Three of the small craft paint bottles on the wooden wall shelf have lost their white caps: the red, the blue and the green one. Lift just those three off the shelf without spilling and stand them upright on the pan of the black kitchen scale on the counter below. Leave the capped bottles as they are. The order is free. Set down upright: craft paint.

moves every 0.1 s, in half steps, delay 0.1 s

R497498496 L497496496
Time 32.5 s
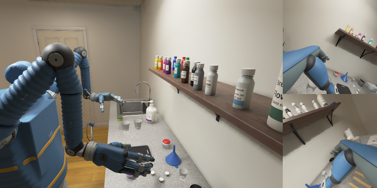C516 R496629417573540555563491423153t526483696i537667699m507668700r478668694e420506396 L436622571554542427416529455153t526517696i537333699m507332700r478331694e369507587

R497494496 L498494498
R497488496e502494502 L498486498e504494501
R498478498e502484502 L498476498e506484501
R498466498e505472503 L497464496e507472503
R498454498e505460503 L497452496e507460503
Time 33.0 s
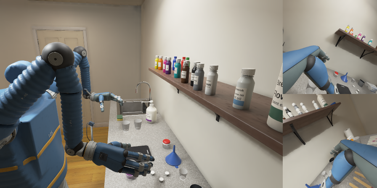C516 R496628417573540555563491423153t526483696i537667699m507668700r478668694e420505396 L436621571554542427416529455153t526517696i537333699m507332700r478331694e369506586

R499442496e500448502 L497442496e506448499
R499430496e494436499 L497430496e503440493
R497426496e491432498 L497426496e500436492
R497430496e496436499 L497428496e503438495
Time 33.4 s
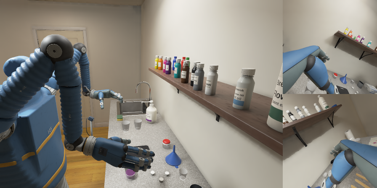C516 R496621417573540555563491423153t526483696i537667699m507668700r478668694e420498396 L436613571554542427416529455153t526517696i537333699m507332700r478331694e369498586

R497432496e498438500 L497430496e504440497
R497436496e502442502 L498434498e506442501
R500436498e502442502 L500434498e504444501
R498438498e505444503 L500438498e507446503
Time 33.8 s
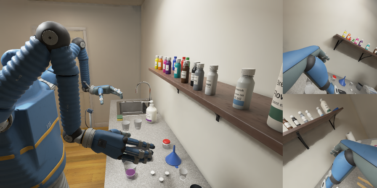C516 R496610417573540555563491423153t526483696i537667699m507668700r478668694e419487395 L436603571554542427416529455153t526517696i537333699m507332700r478331694e368488585

R497438496e504444501 L497436496e507446503
R497436496e502442502 L497436496e506444501
R497438496e504444501 L497436496e505446503
R497440496e507446503 L497438496e507446503
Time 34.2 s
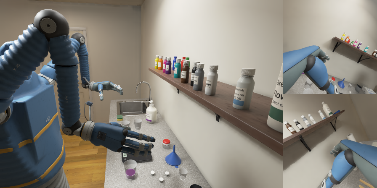C516 R496601417573540555563491423153t526483696i537667699m507668700r478668694e419478395 L436594571554542427416529455153t526517696i537333699m507332700r478331694e368479585

R497440496e507446503 L497438496e507446503
R498438498e505444503 L497436496e507444503
R498436498e502442502 L497434496e504444501
R498438498e505444503 L497438496e507446503
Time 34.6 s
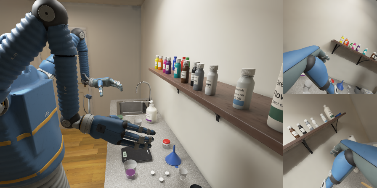C516 R496592417573540555563491423153t526483696i537667699m507668700r478668694e419469395 L436585571554542427416529455153t526517696i537333699m507332700r478331694e368470585

R497436496e502442502 L497436496e506444501
R497438496e504444501 L497438496e507446503
R499438496e505446503 L497438496e507446503
R497438496e504444501 L497436496e504444501
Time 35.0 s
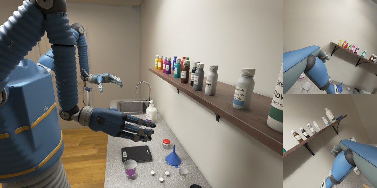C516 R496583417573540555563491423153t526483696i537667699m507668700r478668694e419460395 L436576571554542427416529455153t526517696i537333699m507332700r478331694e368461585

R497438496e505446503 L497438496e507446503
R497438496e504444501 L497436496e506444501
R497438496e505444503 L497436496e507446503
R497442496e509448504 L497440496e507448507
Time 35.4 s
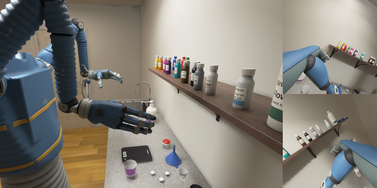C516 R496574417573540555563491423153t526483696i537667699m507668700r478668694e419451395 L436567571554542427416529455153t526517696i537333699m507332700r478331694e368452585

R497450496e516456507 L497448496e511456512
R497462496e516468507 L497460496e511468512
R497474496e511480506 L498474498e510480508
hold
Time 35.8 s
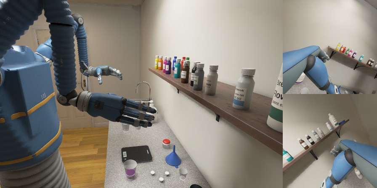C516 R496566417573540555563491423153t526483696i537667699m507668700r478668694e420443396 L436559571554542427416529455153t526517696i537333699m507332700r478331694e369443586

hold
R497494496
hold
hold
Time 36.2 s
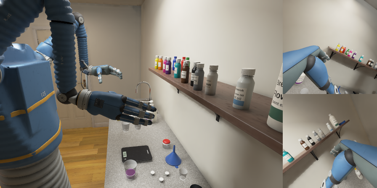C516 R496564417573540555563491423153t526483696i537667699m507668700r478668694e420441396 L436557571554542427416529455153t526517696i537333699m507332700r478331694e369442587

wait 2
Li498500500m500510500r500502500
Li495500500m500541492r500531500
Li492500499m501580463r501581479
Li492500499m503583429r503598432
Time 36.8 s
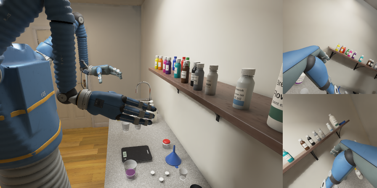C516 R496564417573540555563491423153t526483696i537667699m507668700r478668694e420441396 L436557571554542427416529455151t526517696i535333698m507347699r478339694e369442587

Lm504552437r503567417
Lr503523437
Lm501504489r501499478
Lm500501492r501500493
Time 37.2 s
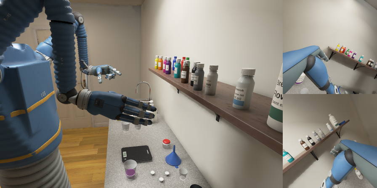C516 R496564417573540555563491423153t526483696i537667699m507668700r478668694e420441396 L436557571554542427416529455109t526518696i527337699m510429628r481435614e369442586

L500496498t500497501i499499500
L513492502505500495500
L530488508512498489500t500497501
L549482512517496484500m500500499
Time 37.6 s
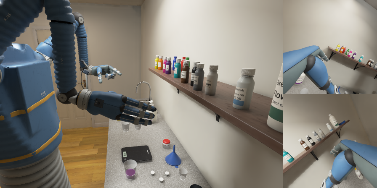C516 R496564417573540555563491423153t526483696i537667699m507668700r478668694e420441396 L437557571554542427416529455107t527516697i527336699m510430620r482435607e369442587

L567476517523496481500t500498501i500501501
L578472521526494478500
L589466525529492474500t500498501i500503501
L597458527531488471500
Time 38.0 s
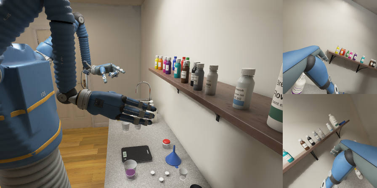C516 R496564417573540555563491423153t526483696i537667699m507668700r478668694e420441396 L446555574558544432419541458104t527513698i526337699m510430620r482435607e370442586

L606450529532486469500t500498500i500501500
L612440528532484467500t499497501i500503501m500500499r500500499
L616434527534484465500t500498501i500501500m500501500r499500500
L617426523532482465500t500498501i500499500m500500499r500500499e537512480
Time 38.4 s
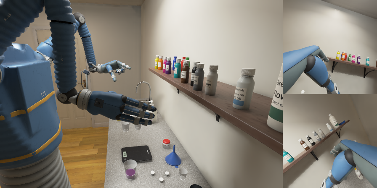C516 R496564417573540555563491423153t526483696i537667699m507668700r478668694e420441396 L462549580568545442429559462099t527511698i527343701m510430619r482435607e373443585

L615422522532478465500t500491502i500508502m500500496r500500496
L609418516530476465500t500499499i500500499m500500501r500500501
L605414515528474466500t500500499i500500499m500500502r500500501
L601408514526474466500t500502498i500496498m500500503
